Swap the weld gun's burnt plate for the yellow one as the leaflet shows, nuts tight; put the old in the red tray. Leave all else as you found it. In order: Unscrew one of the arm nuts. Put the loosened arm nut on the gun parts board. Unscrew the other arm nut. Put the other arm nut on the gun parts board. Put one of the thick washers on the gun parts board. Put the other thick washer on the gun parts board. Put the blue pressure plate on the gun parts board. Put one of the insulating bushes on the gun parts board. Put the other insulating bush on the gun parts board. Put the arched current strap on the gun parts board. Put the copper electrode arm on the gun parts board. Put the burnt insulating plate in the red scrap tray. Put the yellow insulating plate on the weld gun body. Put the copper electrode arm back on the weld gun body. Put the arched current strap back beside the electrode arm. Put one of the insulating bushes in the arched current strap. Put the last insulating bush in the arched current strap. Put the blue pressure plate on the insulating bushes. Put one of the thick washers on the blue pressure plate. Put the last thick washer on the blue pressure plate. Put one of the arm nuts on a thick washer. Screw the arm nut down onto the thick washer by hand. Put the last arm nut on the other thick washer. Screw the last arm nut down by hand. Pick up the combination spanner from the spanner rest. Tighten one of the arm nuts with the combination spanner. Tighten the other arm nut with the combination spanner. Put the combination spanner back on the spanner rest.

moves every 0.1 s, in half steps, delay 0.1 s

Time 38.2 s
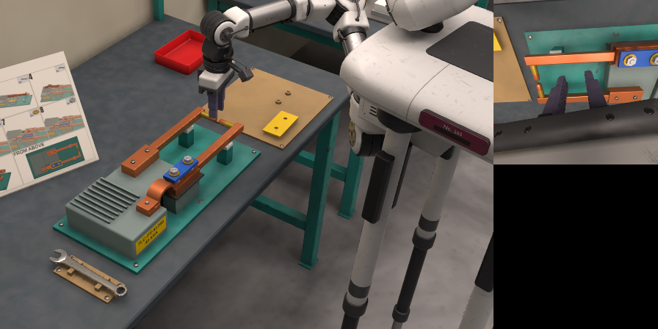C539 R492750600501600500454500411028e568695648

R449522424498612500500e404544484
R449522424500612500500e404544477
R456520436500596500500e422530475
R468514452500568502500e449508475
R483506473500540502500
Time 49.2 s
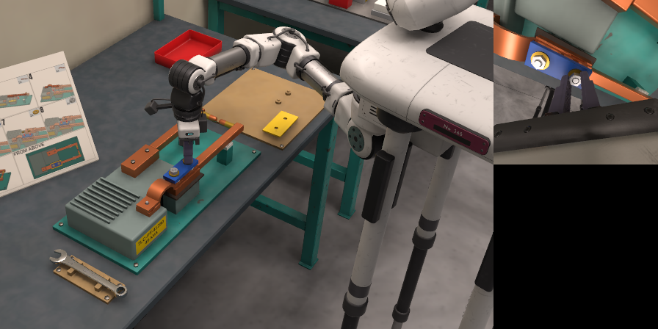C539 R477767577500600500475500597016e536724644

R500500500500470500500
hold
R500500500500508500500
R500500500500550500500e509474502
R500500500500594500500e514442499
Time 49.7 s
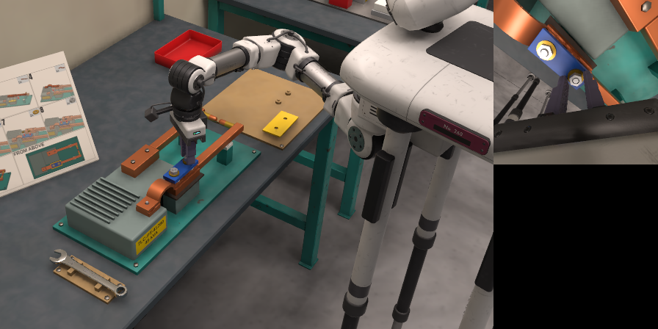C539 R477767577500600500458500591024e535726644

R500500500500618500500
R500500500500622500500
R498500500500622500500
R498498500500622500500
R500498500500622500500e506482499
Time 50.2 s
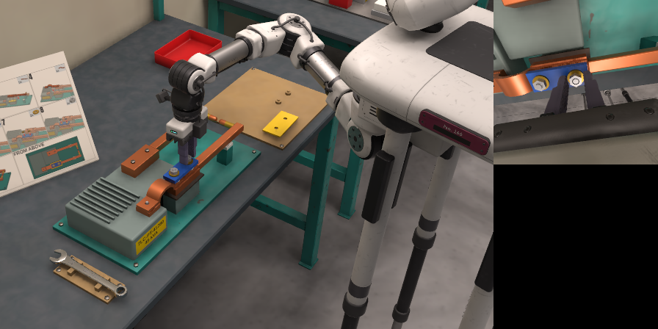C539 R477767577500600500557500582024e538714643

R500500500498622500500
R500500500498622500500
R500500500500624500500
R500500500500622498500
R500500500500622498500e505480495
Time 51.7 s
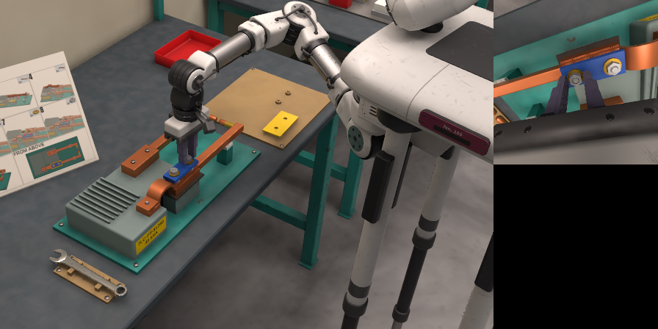C539 R477767577500600500433500426024e540705642

R500500500500624500500e499508502
R500500500500614498476e498508500
R500500500500574498500
R499500502500530500500
hold
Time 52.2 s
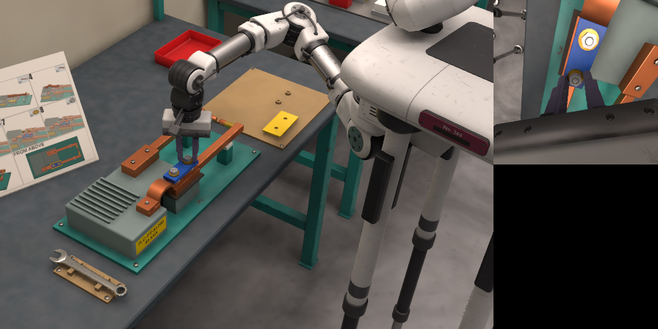C539 R477767578500600500400500504020e540706642

hold
hold
R500500500500492500500
R500500500500452500500
R500500500500406500500
R500500498500382500500
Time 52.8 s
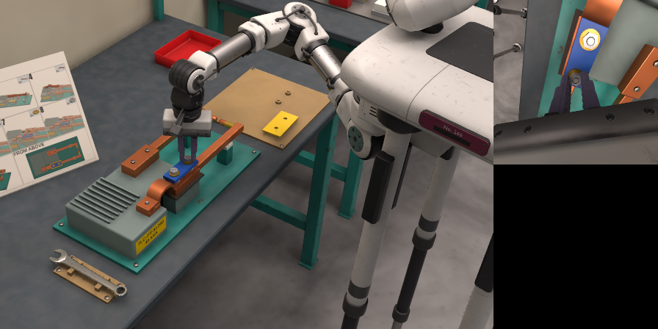C539 R477767578500600500400500492016e540707642

R500500500500378500500
R500500500500378502500e492540508
R502500500500378502500
R502500500500378500500
R502502500500376500500
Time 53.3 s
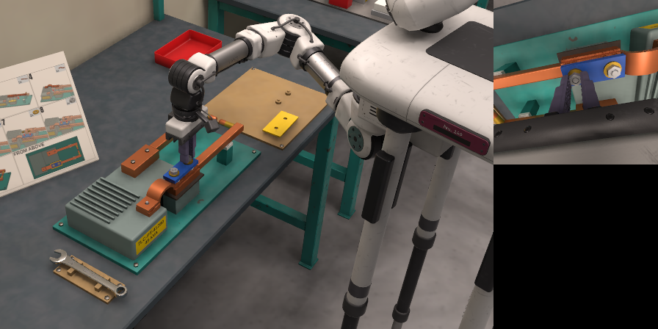C539 R477767577500600500459500409016e538716643

R502502500500376500500
R502502500500378500500
R502502501500378500500
R502502501500378500500e502500501
R502502501500378500500
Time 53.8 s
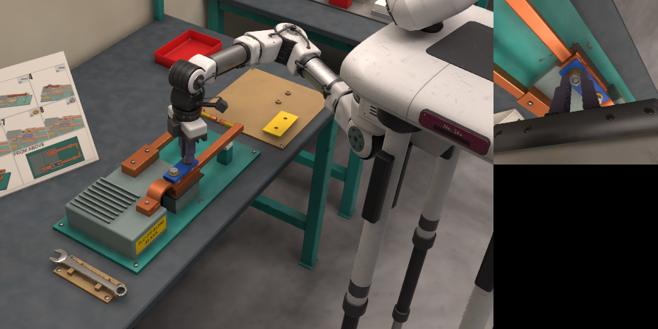C539 R477767577500600500562500422016e536722644

R500502502500378500500
R500502502500378500500e500502500
R500502502500378500500e504482499
R500502502500378500500
R500502502500376500500
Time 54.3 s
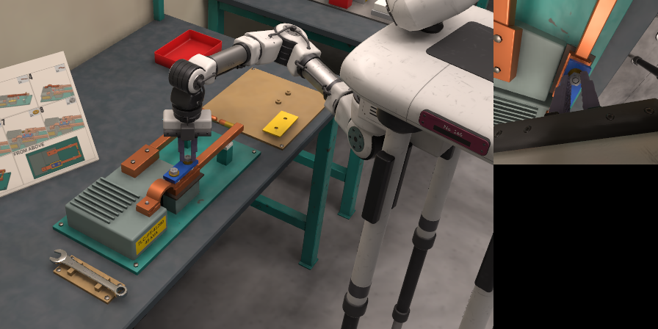C539 R477767577500600500598500519016e536721644

R500502502500376500500e502498501
R500502502500378502500e504490501
R500502502500378502500
R499502502500378500500
R500502500500378500500
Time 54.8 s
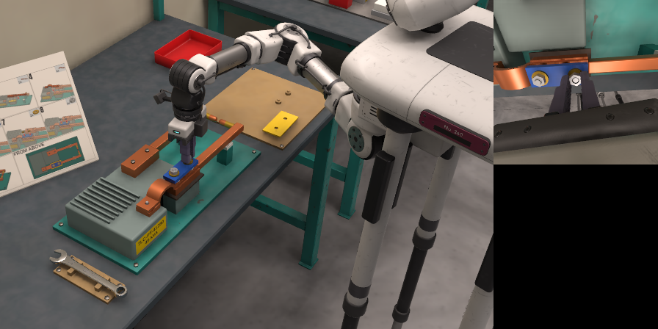C539 R477767577500600500528500596016e536722644

R500502500500386500510
R500502500500426500508
R500502500500470500500
hold
hold
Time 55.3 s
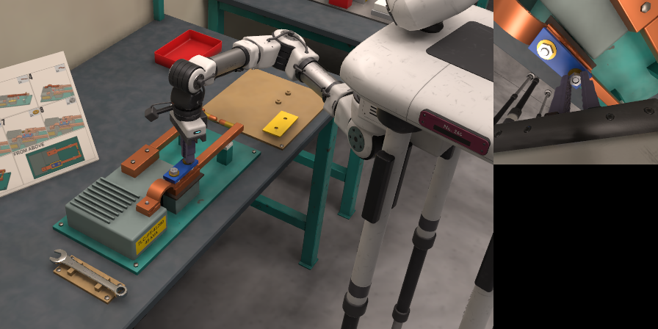C539 R477767577500600500454500589016e535726644

hold
hold
hold
R498500500500548500500e510456500
R498500500500598500500
R500498500500622500500e514448499
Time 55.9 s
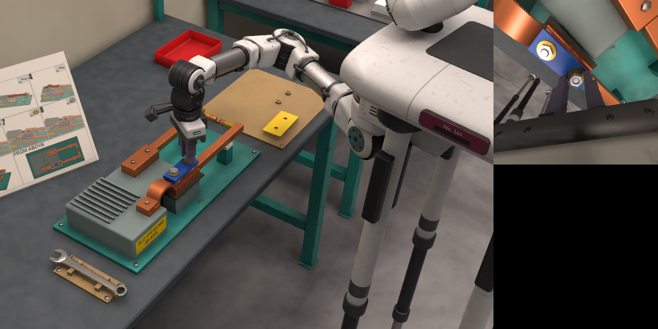C539 R477767577500600500464500593024e536723644

R502498500498622500500
R500500500500622500500
R500500500500622500500
R498500500500622500500e503484497
R500498500500622500500
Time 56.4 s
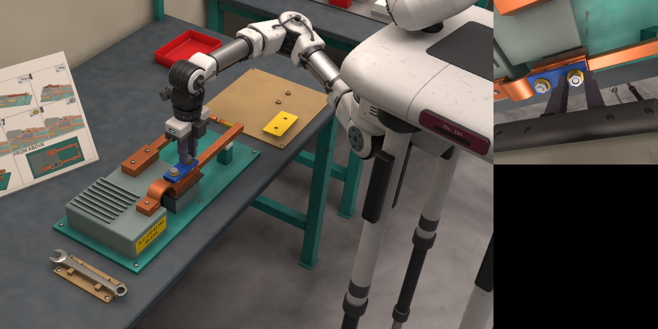C539 R477767577500600500566500575024e539712643

R500500500498622499500
R500498500498624500500
R500500500500624500500
R500500500500622500500e503480493
R500500500500622498500e497510503
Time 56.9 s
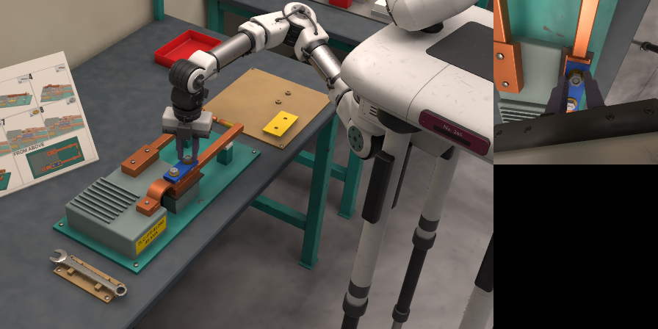C539 R477767577500600500597500476024e540705642

R500500500500622498500e497512503
R500500500500622500500e501494498
R500500500500622500500e500502500
R500500500500622500500
R500500500500622500500e499508502
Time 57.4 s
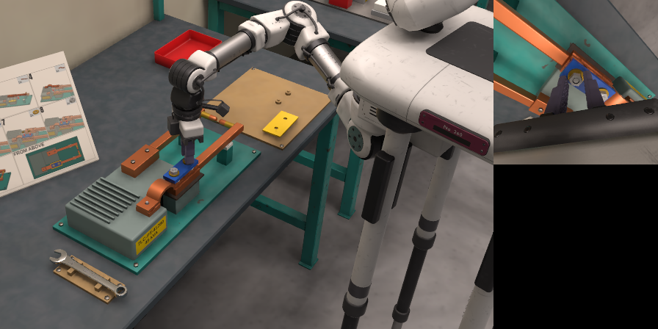C539 R477767577500600500524500403024e540706642

R500500500500622500500e498504500
R500500500500622498500e500500500
R498500500500624498500e498500499
R500500500500624500500e500496498
R500500500500622500500e499508502
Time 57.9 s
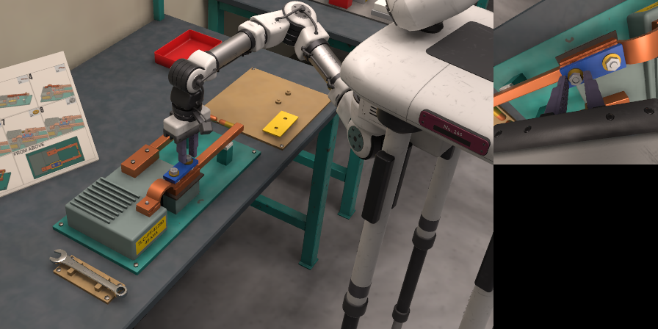C539 R477767577500600500425500434024e540706642

R500500500500614500476e500502500
R500500500500574498500
R500500500
R500500500500504500500
hold
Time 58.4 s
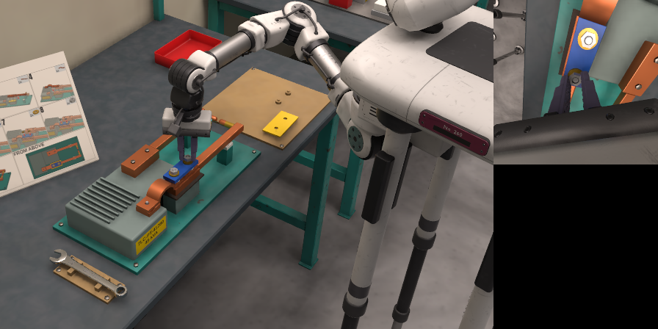C539 R477767578501600500400501504017e540706642

hold
R500500500500492500500
R500500500500452500500
R500500498500408500500
R500500498500384500500
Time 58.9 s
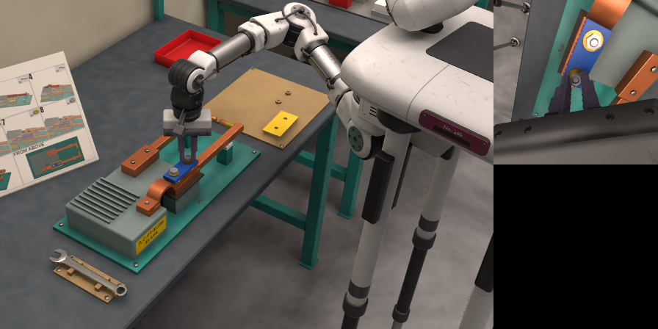C539 R477767578501600500402501482016e540707642

R500500500498378500500
R500500500499376502500
R502500500500378502500
R502500500500378500500e491536504
R502502500500378500500
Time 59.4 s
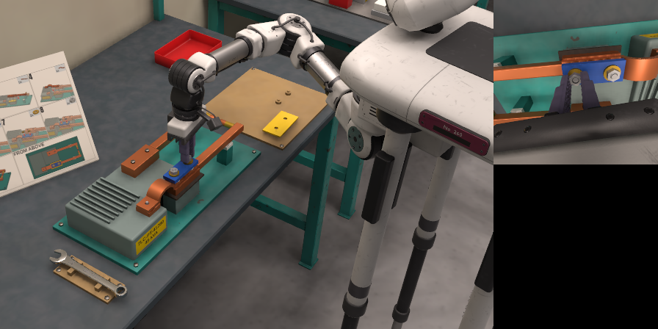C539 R477767577500600500469500405016e538715643

R502502500500376500500
R502502500500376500500
R502502501500378500500
R502502501500378500500e505496503
R502502501500378500500
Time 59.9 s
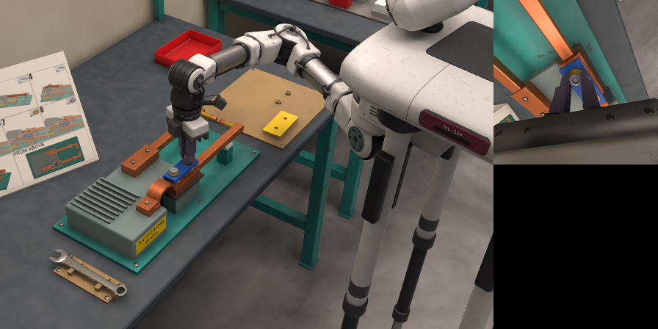C539 R477767577500600500570500429016e536722644

R500502502500378500500
R500502502500378500500e498504499
R500502502500378500500e504488501
R500502502500378500500
R500502502500378500500
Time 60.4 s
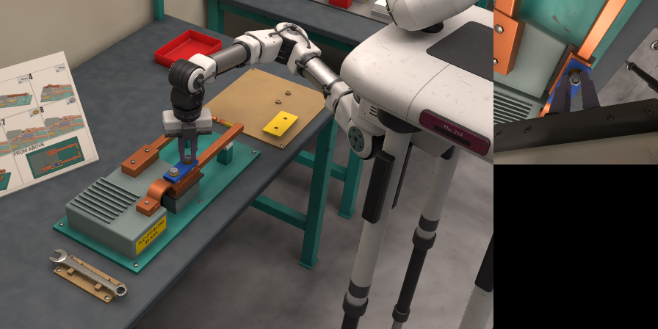C539 R477766577500600500596500529016e536721644

R500502502500378500500e502496501
R500502502500378502500e507488503
R500502502499378502500
R499502502498376500500
R498502500500376500500e502490500
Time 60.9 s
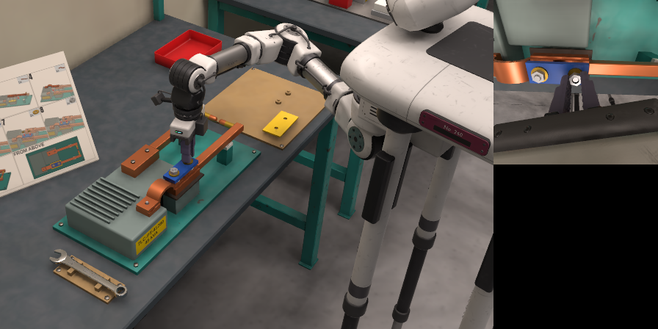C539 R477766577500600500518500598016e536722644

R498502500500386500510
R498502500500426502508
hold
R500502500500496500500
R502500500500508500500
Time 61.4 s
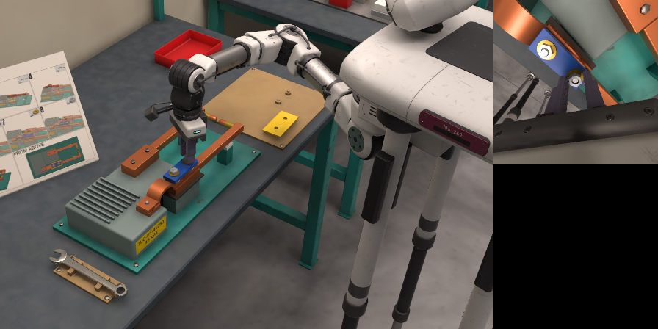C539 R477767577500600500454500589024e536722644

R500500500500548500500
R500500500500594500500
R500498500500618498500
R500498500500622498500
R498500500500622500500
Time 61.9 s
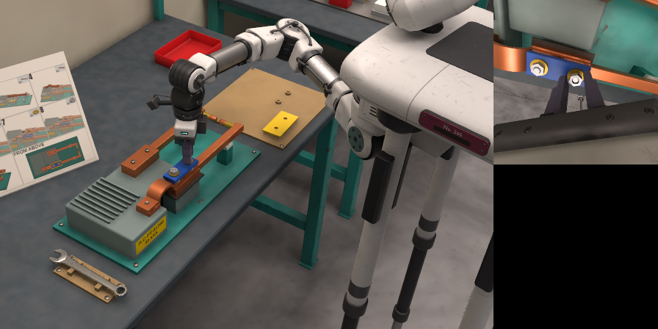C539 R477767577500600500517500599024e537718644

R500500500500622500500
R500498500500622500500
R500500500500624500500
R500500500500624500500
R500500500500622500500
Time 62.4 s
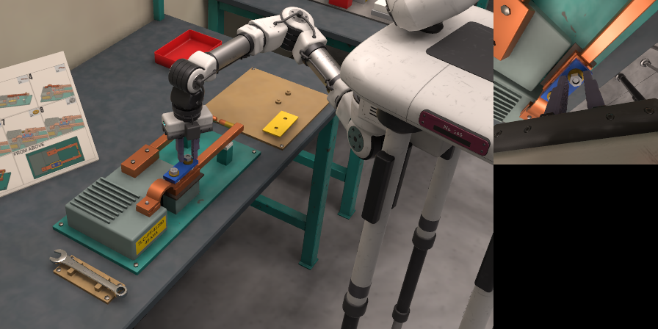C539 R477767577500600500595500530024e539710642

R500500500498622499500e504492499
R500500500498622500500
R500500500500622500500e499506502
R500498500500622500500e498502500
R500500500500622498500e500496498
